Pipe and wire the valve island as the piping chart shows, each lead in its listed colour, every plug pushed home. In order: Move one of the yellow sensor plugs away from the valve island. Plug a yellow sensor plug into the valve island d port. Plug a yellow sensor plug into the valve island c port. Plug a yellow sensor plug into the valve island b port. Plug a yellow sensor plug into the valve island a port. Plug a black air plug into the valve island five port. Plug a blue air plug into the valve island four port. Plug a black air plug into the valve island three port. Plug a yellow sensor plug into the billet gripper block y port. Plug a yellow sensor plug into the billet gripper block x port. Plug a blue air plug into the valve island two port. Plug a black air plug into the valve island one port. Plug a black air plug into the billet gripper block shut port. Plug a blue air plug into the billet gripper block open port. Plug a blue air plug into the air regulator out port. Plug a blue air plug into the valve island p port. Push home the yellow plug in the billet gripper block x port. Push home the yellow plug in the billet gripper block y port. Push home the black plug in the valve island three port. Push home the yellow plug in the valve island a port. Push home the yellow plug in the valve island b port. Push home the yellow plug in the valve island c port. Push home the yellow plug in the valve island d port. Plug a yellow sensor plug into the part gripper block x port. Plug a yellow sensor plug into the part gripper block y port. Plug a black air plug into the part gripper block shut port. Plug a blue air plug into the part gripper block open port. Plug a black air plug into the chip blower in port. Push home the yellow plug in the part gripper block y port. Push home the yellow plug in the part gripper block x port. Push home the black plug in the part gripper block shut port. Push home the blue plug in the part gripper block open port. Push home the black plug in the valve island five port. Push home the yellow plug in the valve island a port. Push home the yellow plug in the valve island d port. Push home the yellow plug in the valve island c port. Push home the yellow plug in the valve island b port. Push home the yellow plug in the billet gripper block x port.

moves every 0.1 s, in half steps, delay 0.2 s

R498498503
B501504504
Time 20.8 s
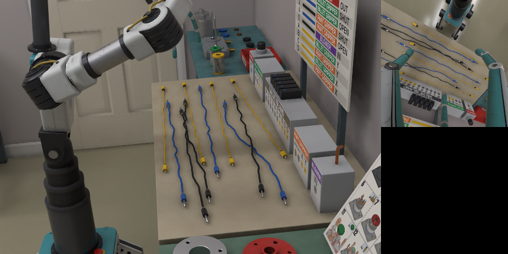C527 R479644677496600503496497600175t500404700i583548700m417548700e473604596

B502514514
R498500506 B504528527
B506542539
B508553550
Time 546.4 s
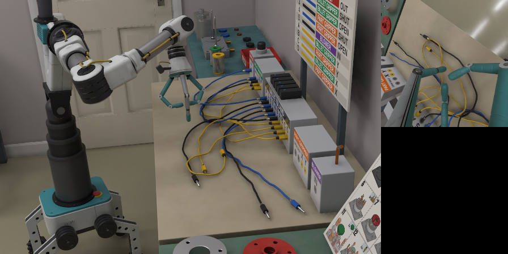C527 R486696645506589456482545588008t500500700i514508646m487508646e418647616

R487496506503508502500e494478498
Re496486499
hold
hold
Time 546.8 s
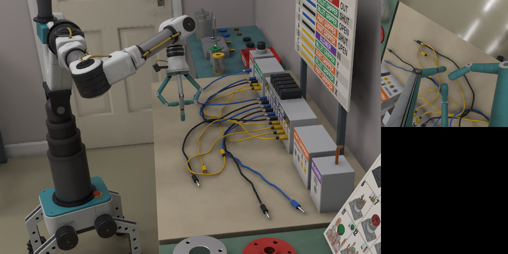C527 R482696646501591458489542590008t500500700i514508646m487508646e417642616

hold
hold
hold
hold
R497498501
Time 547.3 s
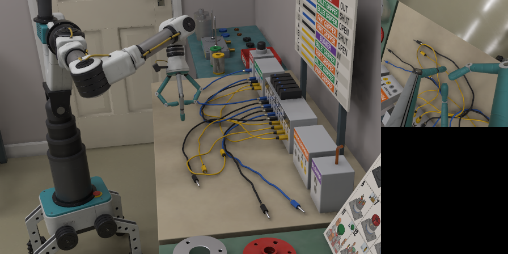C527 R482696647501591459489541590008t500500700i514508646m487508646e417642616

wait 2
B500497500
B501487500
B501473500
R500502493 B502459500
B502450500
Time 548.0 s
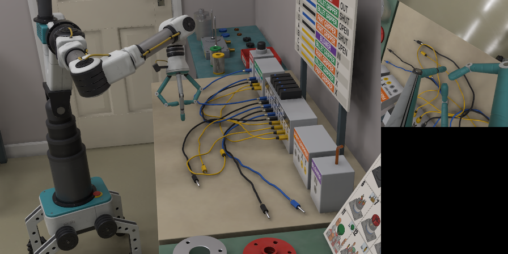C527 R483696646501591458489542590008t500500700i514508646m487508646e418642614

B503445500
B503446500
B503450500
B502459501
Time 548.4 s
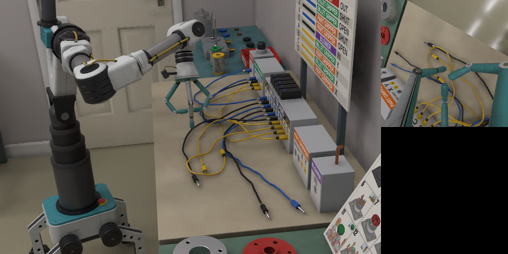C527 R491697627501591459489541590008t500500700i514508646m487508646e425642597

B501471501
B501485500
hold
hold
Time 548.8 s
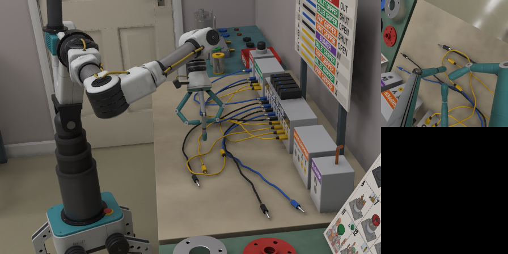C527 R500698610501591459489541591008t500500700i514508646m487508646e434642581

hold
hold
hold
hold
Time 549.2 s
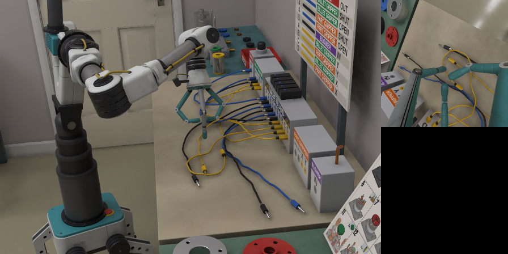C527 R500696612501591458489542590008t500500700i514508646m487508646e436642581

hold
hold
hold
hold
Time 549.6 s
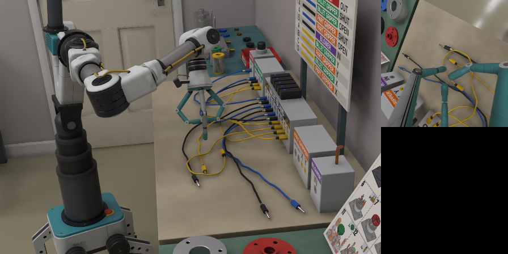C527 R500697610501591459489541590008t500500700i514508646m487508646e435642580

Rt500494502i502501507m498501507
Rt500469507i515508530m485508531
Rt500439507i541524549m458524550
Rt500420498i559534543m440534543
Rt500442494i551529521m449529521
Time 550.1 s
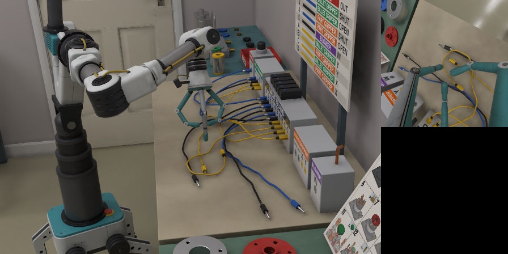C527 R500697611501591459489541590035t500480705i523513667m478513667e435642580

Rt500465492
Ri510506500m491506500
Ri503502500m497502500
hold
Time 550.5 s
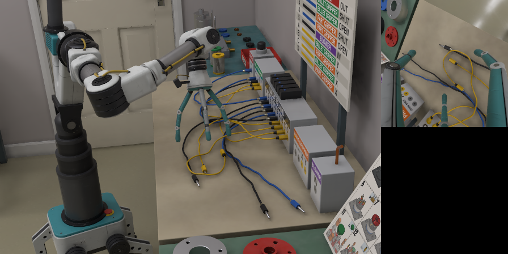C527 R500697611501591459489541590175t500407700i582547699m418547700e435642580

hold
Re494494498
Re494488498
Re493478500
hold
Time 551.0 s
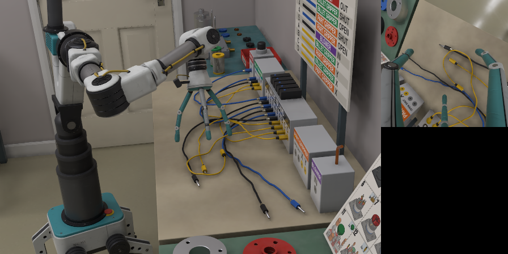C527 R500697611501591459489541590175t500404699i584548699m416549700e435642580

Re492482497
Re493478500
hold
Re494474501
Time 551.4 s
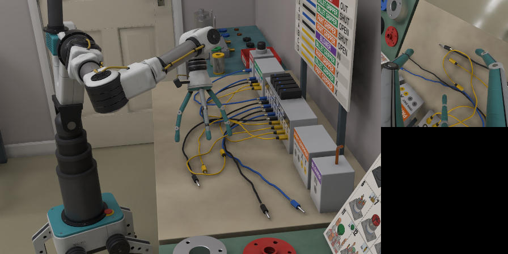C527 R500697611501591459489541590175t500404699i584548699m416549700e434639580

hold
Re493474500
hold
hold
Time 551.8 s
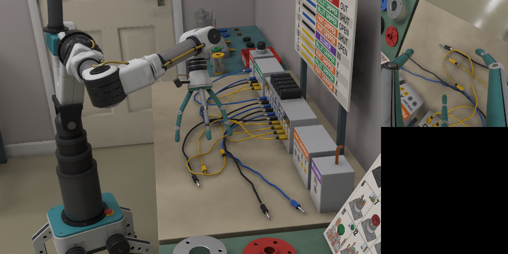C527 R500697611501591459489541590175t500404699i584548699m416548700e434635580

hold
hold
Rt500502500i498499500m502499500
Rt500505502i494497502m506496502
R497498501t500502500i499499500m501499500
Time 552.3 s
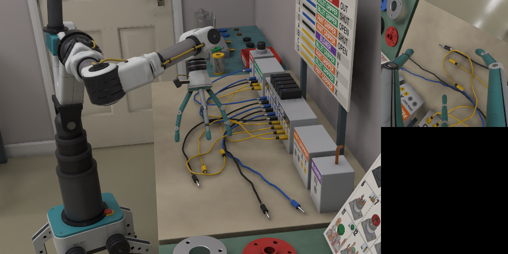C527 R500697611501591459489541590175t500404699i583548699m416548700e434633580

R497500501t500504500i496498500m503498500
R497502501t500505499i496498499m504498499
R497502501t500510499i491495499m509495499
R497504501t500511500i491495500m509495500
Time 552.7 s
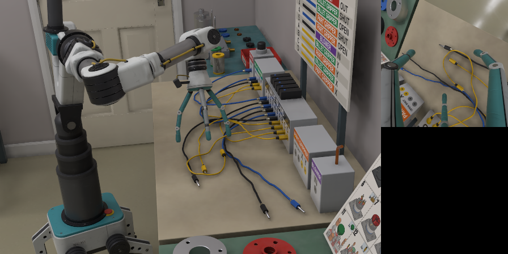C527 R500697610501591459489541590170t500409700i579545700m421546700e433633580

Rt500512500i490494500m509495500
R496504502t500512500i490494500m510494500
R498504503t500512500i490494500m509495500
R498504503t500512500i490494500m509495500
